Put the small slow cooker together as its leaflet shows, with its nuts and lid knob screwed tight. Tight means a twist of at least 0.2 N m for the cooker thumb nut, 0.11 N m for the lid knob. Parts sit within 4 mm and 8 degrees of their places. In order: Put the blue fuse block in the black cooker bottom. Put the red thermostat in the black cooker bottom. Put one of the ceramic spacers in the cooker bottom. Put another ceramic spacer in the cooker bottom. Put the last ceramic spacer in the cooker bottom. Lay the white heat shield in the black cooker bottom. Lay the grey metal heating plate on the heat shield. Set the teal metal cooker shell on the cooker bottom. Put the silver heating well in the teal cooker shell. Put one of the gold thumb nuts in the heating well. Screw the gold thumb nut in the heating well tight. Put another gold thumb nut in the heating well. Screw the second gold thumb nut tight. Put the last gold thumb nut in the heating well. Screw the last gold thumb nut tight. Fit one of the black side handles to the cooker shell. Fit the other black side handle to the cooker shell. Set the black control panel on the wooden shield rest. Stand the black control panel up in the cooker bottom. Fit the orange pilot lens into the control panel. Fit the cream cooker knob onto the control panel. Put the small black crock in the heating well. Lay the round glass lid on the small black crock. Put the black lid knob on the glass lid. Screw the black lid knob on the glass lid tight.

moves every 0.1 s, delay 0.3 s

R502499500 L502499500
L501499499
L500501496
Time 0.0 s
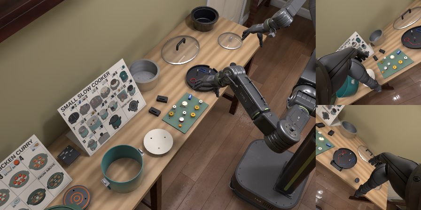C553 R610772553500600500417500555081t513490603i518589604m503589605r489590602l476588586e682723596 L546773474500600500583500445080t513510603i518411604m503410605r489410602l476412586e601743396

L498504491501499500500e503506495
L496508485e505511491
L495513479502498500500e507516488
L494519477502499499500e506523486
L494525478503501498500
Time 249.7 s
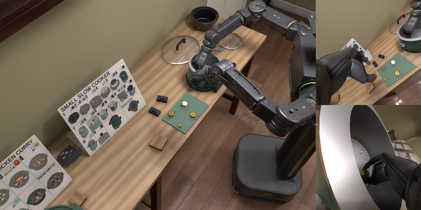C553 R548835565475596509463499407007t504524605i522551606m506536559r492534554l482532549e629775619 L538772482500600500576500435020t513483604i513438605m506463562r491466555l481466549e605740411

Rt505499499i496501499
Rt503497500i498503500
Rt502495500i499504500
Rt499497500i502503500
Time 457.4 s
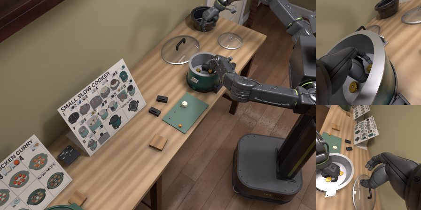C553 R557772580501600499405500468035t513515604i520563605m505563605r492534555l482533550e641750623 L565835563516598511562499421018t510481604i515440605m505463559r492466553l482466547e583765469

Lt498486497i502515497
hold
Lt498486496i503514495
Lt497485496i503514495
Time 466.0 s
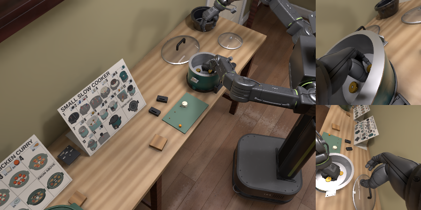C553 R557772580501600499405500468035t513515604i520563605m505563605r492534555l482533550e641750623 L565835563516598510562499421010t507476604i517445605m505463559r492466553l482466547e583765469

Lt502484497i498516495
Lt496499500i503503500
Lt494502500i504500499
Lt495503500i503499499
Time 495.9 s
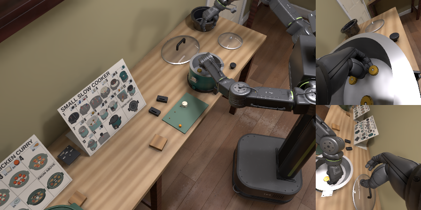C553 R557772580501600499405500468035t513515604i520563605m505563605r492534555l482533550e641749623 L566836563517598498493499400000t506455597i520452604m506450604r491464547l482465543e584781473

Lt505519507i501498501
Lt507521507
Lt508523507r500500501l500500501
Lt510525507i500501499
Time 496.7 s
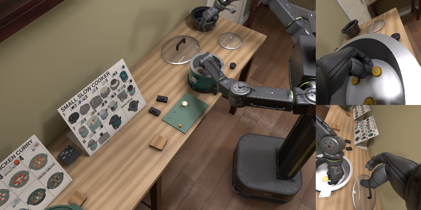C553 R557772580501600499405500468035t513515604i520563605m505563605r492534555l482533550e641749623 L565835564517598498493500400003t513466603i520450605m505450605r491466555l482467550e584781474

Lt504531497i500488500m500485500
Lt503533497i500491500m500483500
L503501497t504532497m500481501
Lt503507498m500484500
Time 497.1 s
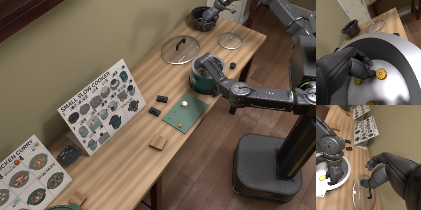C553 R557772580501600499405500468035t513515604i520563605m505563605r492534555l482533550e641750623 L565835563517599499493500400017t515476605i520443606m505450604r491466555l482467550e584781474

Lt497485501m500486500
Lt496480502
Lt496483501m500489500
hold
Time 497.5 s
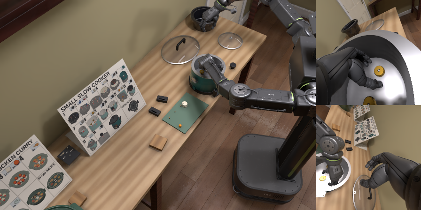C553 R557772579501600500405501468035t513515604i520563605m505563605r492534555l482533550e641750623 L565836562517598499494500400050t518501603i520438605m505438604r491466555l482467550e584781473

Lt497496500m500491501
Lm501493501
Lt498498500
Lt500499500m501495500
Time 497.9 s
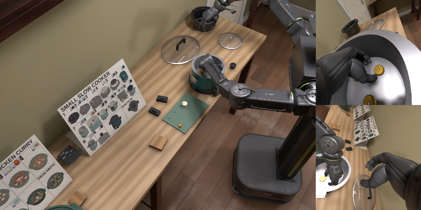C553 R557772579501600500405501468035t513515604i520563605m505563605r492534555l482533550e641750623 L565836562518598499494500400036t514485604i520438605m505435605r491466555l482467550e584781473

Lm501495500
Lm501496500
hold
Lm501497500
L503498502
L503493501m501497500
L503487499499500500500
L503481498499495500500
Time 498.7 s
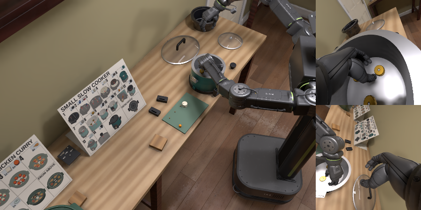C553 R557772580501600500405501468035t513515604i520563605m505563605r492534555l482533550e641750623 L565836562518598499494500400034t513483604i520438605m505436606r491466555l482467550e584781473

L502478498499489500500m500497500
L501479498499483500500
L501481497499479499500
Re498501499 L501482497499476499500m500502500e497471489
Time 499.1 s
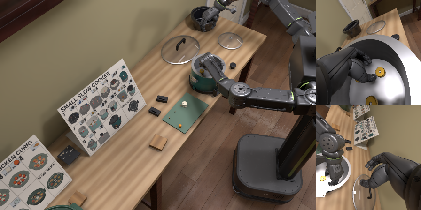C553 R557772580501600499405500468035t513515604i520563605m505563605r492534555l482533550e641750623 L565831562518598499498499400034t513483604i520438605m506436606r491466555l482467550e583778471

L501483496499475499500m500503500
L501483496500474500500m500503500
L501483496500474500500
L501483496500474500500m500501500
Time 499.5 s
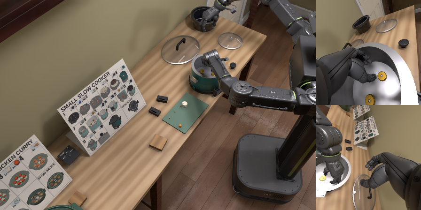C553 R557772580501600499405500468035t513515604i520563605m505563605r492534555l482533550e641750623 L565826562518598502523498403034t513483604i520438605m506436605r491466555l482467550e582770468

L501484497500475499500
L501486497500479499500e506470504
L501489498500483500500e505478505
L501493498500489500500e504485504
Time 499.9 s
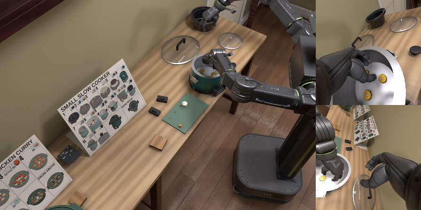C553 R557772580501600499405500468035t513515604i520563605m505563605r492534555l482533550e641750623 L565821561517598507549498413033t513483604i520438605m506437605r491466555l482467550e583759466

Le502494502
hold
hold
hold
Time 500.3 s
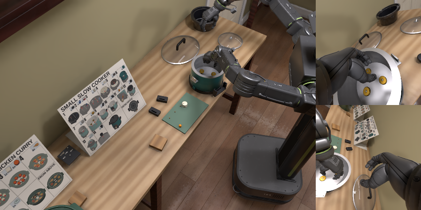C553 R557772580501600499405500468035t513515604i520563605m505563605r492534555l482533550e641750623 L565818561516598509561498421033t513483604i520438605m506438605r491466555l482467550e584752467

hold
hold
hold
L502499500
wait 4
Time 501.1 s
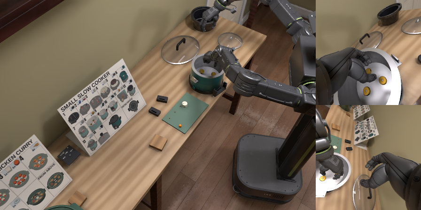C553 R557772580501600499405500468035t513515604i520563605m505563605r492534555l482533550e641750623 L565818562516598509562497421033t513483604i520438605m506438605r491466555l482467550e585752467

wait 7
L502501498
L504509496500497500500
L507519492500495500500
L511531489500491500500e496515497
L513538487501490501500e494524495
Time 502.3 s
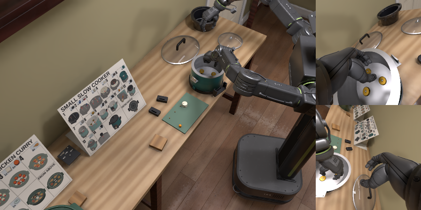C553 R557772580501600499405500468035t513515604i520563605m505563605r492534555l482533550e641750623 L566819561516598510562497422033t513483604i520438605m506438605r491466555l482467550e585752467

L512536488501491501500e494525495
L509530491501493501500e496520499
L505522495e498514501
L503515497500498500500e499510503
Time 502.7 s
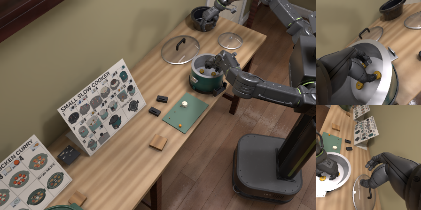C553 R557772580501600499405500468035t513515604i520563605m505563605r492534555l482533550e641750623 L569829558515598511569498428033t513483604i520438605m506438605r491466555l482467550e583757466

L502509499e499508502
hold
hold
hold
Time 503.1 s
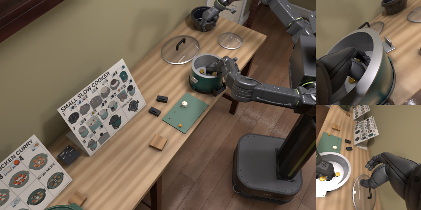C553 R557772580501600499405500468035t513515604i520563605m505563605r492534555l482533550e641750623 L570835557514598512572498431033t513483604i520438605m506438605r491466555l482467550e583761466

hold
Lt500497500i500503500m500503500
Lt500492500i500508500m500509500
Lm500507500
Lt501490498i499504499m499505498r500500499l500500499
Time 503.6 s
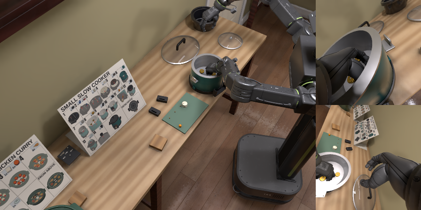C553 R557772580501600499405500468035t513515604i520563605m505563605r492534555l482533550e641749623 L570836557514598512572498431032t513483604i520439605m506438605r491466555l482467550e583762466

Lt502481494i498509497m499509496r500500497l500500498
Lt503470487i498515495m499514493
Lt504470485i498516494m500514493l501500498
Lt504469485i498518493m500516493r500500498l501499498
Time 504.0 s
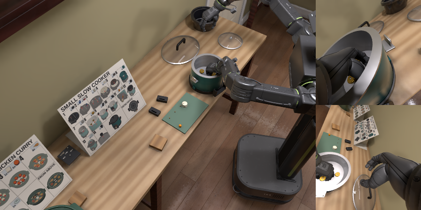C553 R557772580501600499405500468035t513515604i520563605m505563605r492534555l482533550e641749623 L570836557514598512572498431020t513476604i520443605m505444605r491466554l482467549e583762466

Lr500500498
Li497518494r500500498l500500498
Lm499515494r500500498l500500498
hold
Lr500500498l500500498
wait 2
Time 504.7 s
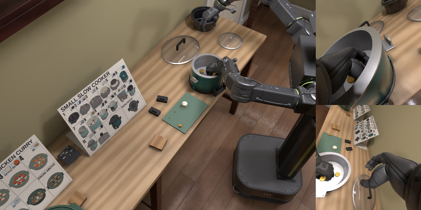C553 R557772580501600499405500468035t513515604i520563605m505563605r492534555l482533550e641749623 L570836557514598512572498431018t513475604i520444605m505445605r492466550l482467545e583762466

Lt504469485r500499499l500499499
hold
L501498499
hold
Lr500499499l500499499
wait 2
L501498499500504500500
L501498499500508500500
L500498499500511500500
L500498499500513500500e499505496
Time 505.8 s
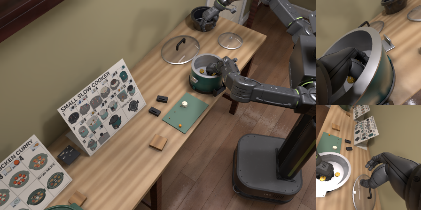C553 R557772580501600499405500468035t513515604i520563605m505563605r492534555l482533550e641749623 L570836557514598512571498430018t513475604i520444605m505445605r492465547l482465543e583762466

L501498499500513500500
L501498499501513500500t501468484m500514494r500499500e498511495
L501498499501513500500
L502498499501514500500
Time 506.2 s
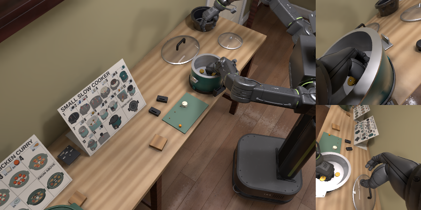C553 R557772580501600499405500468035t513515604i520563605m505563605r492534555l482533550e641749623 L570836557515598510562498422018t515476604i520444605m505446605r492465547l482465543e582762465

L502498499500514500500
L502498500500514500500t498468485i497518493m500513495
L502498500500513500500
L502498499500513500500
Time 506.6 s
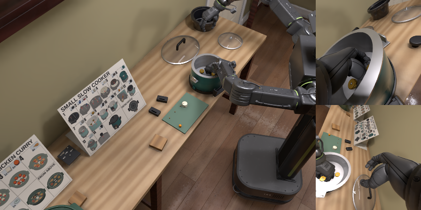C553 R556772580501600499405500468035t513515604i520563605m505563605r492534555l482533550e641749624 L569836557517598508550498413018t517475604i520444605m504446604r492464547l482465543e582765464

L501498498500513500500t496468485
L501498499500514500500
L501498499500514500500
L501498499500514500500t494469484
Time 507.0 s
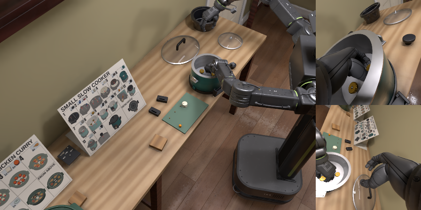C553 R557772580501600499405500468035t513515604i520563605m505563605r492534555l482533550e641749624 L570836558517598505537498407017t517475604i518445605m504446605r492464547l482465543e582768463

L501498499501514500500
L501498498500514500500t492469485
L501498498500514500500
L501498498500513500500t490469484
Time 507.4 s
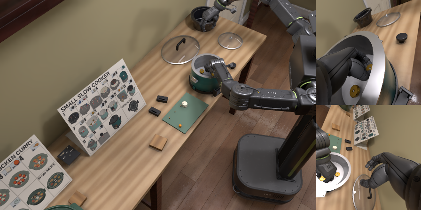C553 R557772580501600499405500468035t513515604i520563605m505563605r492534555l482533550e641749623 L570836558518598502524498403016t518475604i518445605m504447605r492464547l482465543e582772463

L501498498500511500500
L501498498500509500500t488469484i500517494m501512495
L501498498500507500500
L500498499500506499500
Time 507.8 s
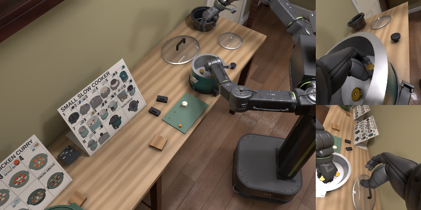C553 R557772580501600499405500468035t513515604i520563605m505563605r492534555l482533550e641749623 L570836558518598500510498401016t519475604i518445605m504447605r492464547l482465543e582776464

L501499499500500500500i498515495
hold
Li497511495m501514494
hold
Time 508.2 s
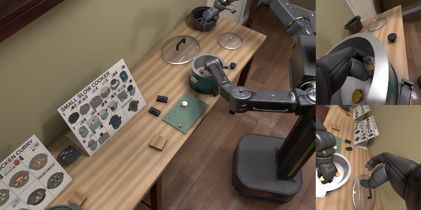C553 R557772580501600499405500468035t513515604i520563605m505563605r492534555l482533550e641749623 L570836558518598500505499400015t518474604i521448604m504446605r492464547l482465543e582778464

hold
Lt489470485i498512496
L499499498
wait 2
L499499498500496500500
L498499498500491500500
L498499498500485500500
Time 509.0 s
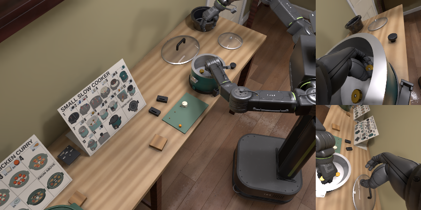C553 R557772580501600499405500468035t513515604i520563605m505563605r492534555l482533550e641749623 L570836558518598500507499400016t517474604i520447604m504445605r492464547l482465543e582777464

L497499498500482500500t489471485i498511496m501514494
L497499497500483500500
L496499497500486499500t490472486i498510497e499485500
L496498498500491500500t491471486m499514495e499490501
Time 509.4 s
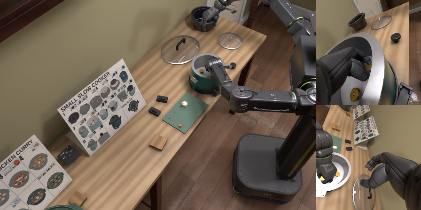C553 R557772580501600499405500468035t513515604i520563605m505563605r492534555l482533550e641749623 L571836558518598502520499402016t515475604i521447604m505444605r492464547l482465543e582774463

Le500494502
L497499498
hold
Lt493473487i498509497
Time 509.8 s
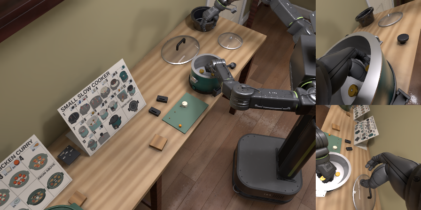C553 R557772580501600499405500468035t513515604i520563605m505563605r492534555l482533550e641749623 L570836558518598505532499405017t512475604i521447605m506443606r492464547l482465543e582770463

hold
L500500499
hold
hold
hold
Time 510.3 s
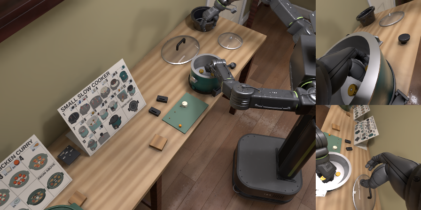C553 R557772580501600499405500468035t513515604i520563605m505563605r492534555l482533550e641749623 L570836558517598505533499405017t512475604i521448605m506443606r492464547l482465543e582770463

L501499499
hold
hold
L500500499
L501499499500500500500
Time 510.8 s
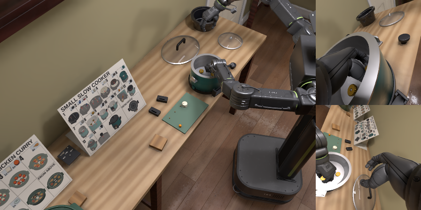C553 R557772580501600499405500468035t513515604i520563605m505563605r492534555l482533550e641749623 L570836558517598505533499405016t511475604i521448605m505443606r492464547l482465543e582770463

hold
hold
Lt495473488i498507497m500516493
hold
Lt497485495i499504499m500509497
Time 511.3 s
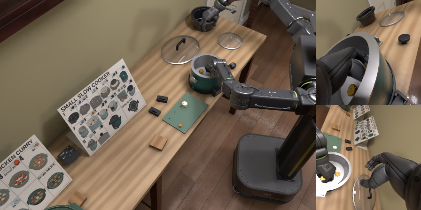C553 R557772580501600499405500468035t513515604i520563605m505563605r492534555l482533550e641749623 L570836558517598505533499406016t511475604i521449605m505443606r492464547l482465543e582769463

Lt500498499i500501500m500501500
Lt500501500i500499500m500499500
Lt499501500i500498500m500498500
Lt499501500i500498500m500498500
Lt499502500i500497500m500498500
Lt499507500i500492501m500494500r500500501l500500501
Lt500507500m500496500r500502505l501502504
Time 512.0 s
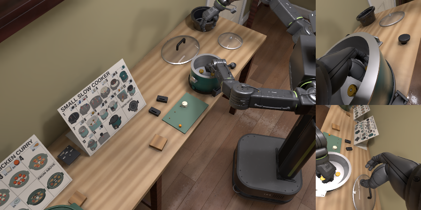C553 R557772580501600499405500468035t513515604i520563605m505563605r492534555l482533550e641749624 L570836558517598505533499406022t512478604i521447605m506440606r492464547l482465543e582769463

Lt501504500i499495500m500499499r500501503l500501503
Lr500502505l501501505
Li499499500r500501504
Ll500501503
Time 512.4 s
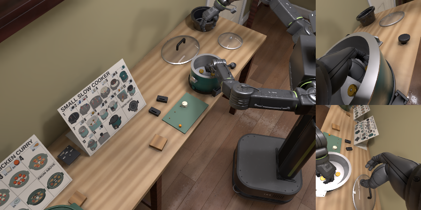C553 R557772580501600499405500468035t513515604i520563605m505563605r492534555l482533550e641749624 L570836558517598505533499406033t511484604i521439606m506436606r492465551l482466545e582769463

Lt501500500
Lr500500501l500500501
hold
hold
hold
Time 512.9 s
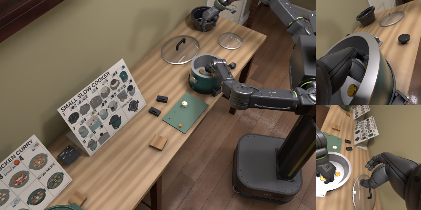C553 R557772580501600499405500468035t513515604i520563605m505563605r492534555l482533550e641749624 L570836558517598505533499406033t513484604i520438606m506437605r492466555l482467550e582769463

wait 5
L501500498
L501500498499500500500
hold
hold
hold
Re497505497 L499487498
L497473497
L495456494
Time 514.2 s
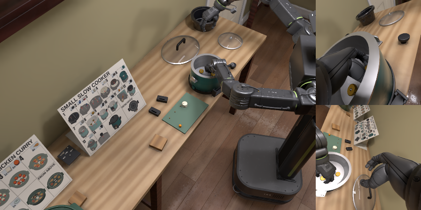C553 R557772580501600499405500468035t513515604i520563605m505563605r492534555l482533550e641749624 L570836557518598504533498406033t513484604i520438606m506437605r492466555l482467550e582769463

L494445490
L490442478500498500500e502473477
L486446467500497501500e503473470
L481451457499494502500e505475462
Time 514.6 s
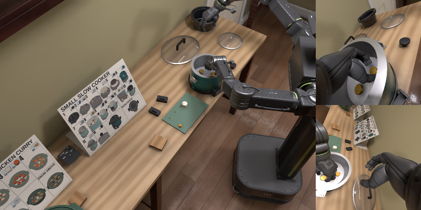C553 R557772580501600499405501468035t513515604i520563605m505563605r492534555l482533550e641750623 L569825556517598504533498406033t513484604i520438606m506437605r492466555l482467550e582766460

L478457451499491502500e507476460
L477467451498487503500
L478479451497483505500
L479499451496482505500
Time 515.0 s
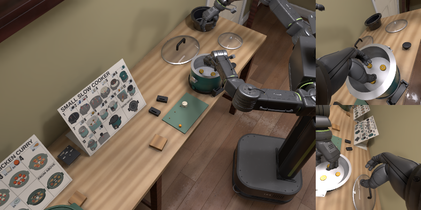C553 R557772580501600499405500468035t513515604i520563605m505563605r492534555l482533550e641750623 L563809545515599505538498408033t513484604i520438606m506437605r492466555l482467550e583757449

L480516450496483505500
L481530448497486504500e508506466
L481537446498490503500e508512466
L481539446499493502500
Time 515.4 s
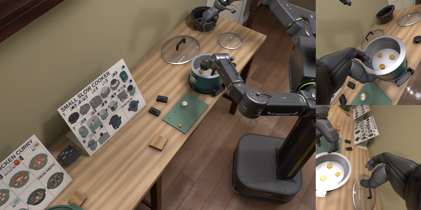C553 R557772580501600499405500468035t513515604i520563605m505563605r492534555l482533550e641750623 L556806530509599504554498416033t513484604i520438606m506437605r492466555l482467550e587752437

L482538448499495502500
L486532456499496501500
L490525466499497501500
L494515479
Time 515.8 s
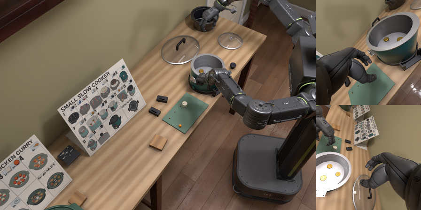C553 R557772580501600499405500468035t513515604i520563605m505563605r492534555l482533550e641750623 L549818513506600503562498422033t513484604i520438606m506437605r492466555l482467550e589756426

hold
hold
hold
hold
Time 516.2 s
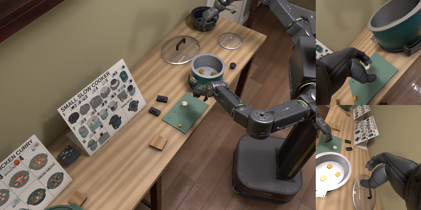C553 R557772580501600499405500468035t513515604i520563605m505563605r492534555l482533550e641750623 L547824504506600503564498423033t513484604i520438606m506437605r492466555l482467550e591760420

hold
hold
L501499501
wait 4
B501502499
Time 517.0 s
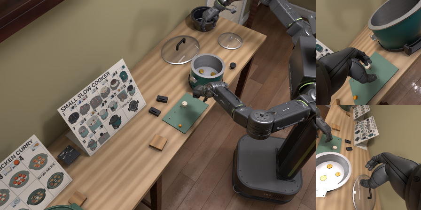C553 R557772580501600499405500468035t513515604i520563605m505563605r492534555l482533550e641750623 L546824505506600502564498423033t513484604i520438606m506437605r492466555l482467550e591760421

B502508496
L501500499 B504517491
B506526485
B508535480
B510542476
